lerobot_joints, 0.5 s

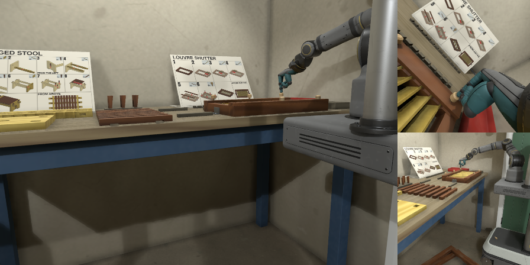R joints 64 58 69 87 -64 25 10, 631 -127 875, 21 3 -98, 97 12 22, 0, tips 18 37 68, 14 41 105, 5 37 62. Torso joints 454. Base. Camera -389 582 893, 94 -29 -17, -30 -95 -2
{"j1.pos": 64.5, "j2.pos": 58.4, "j3.pos": 69.2, "j4.pos": 87.0, "j5.pos": -64.0, "j6.pos": 24.9, "j7.pos": 10.5, "grip.pos": 0, "thumb_x.pos": 17.6, "thumb_y.pos": 37.2, "thumb_z.pos": 67.5, "index_x.pos": 14.3, "index_y.pos": 40.9, "index_z.pos": 104.8, "middle_x.pos": 4.8, "middle_y.pos": 36.6, "middle_z.pos": 62.2, "t1.pos": 454.4, "forward.pos": 0.0, "left.pos": 0.0, "turn_left.pos": 0.0}

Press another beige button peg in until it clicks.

{"j1.pos": 64.2, "j2.pos": 58.9, "j3.pos": 67.6, "j4.pos": 87.7, "j5.pos": -64.9, "j6.pos": 22.9, "j7.pos": 11.4, "grip.pos": 0, "thumb_x.pos": 17.6, "thumb_y.pos": 37.0, "thumb_z.pos": 67.1, "index_x.pos": 14.3, "index_y.pos": 39.7, "index_z.pos": 104.8, "middle_x.pos": 4.8, "middle_y.pos": 36.4, "middle_z.pos": 63.0, "t1.pos": 453.9, "forward.pos": -0.1, "left.pos": 0.0, "turn_left.pos": 0.0}
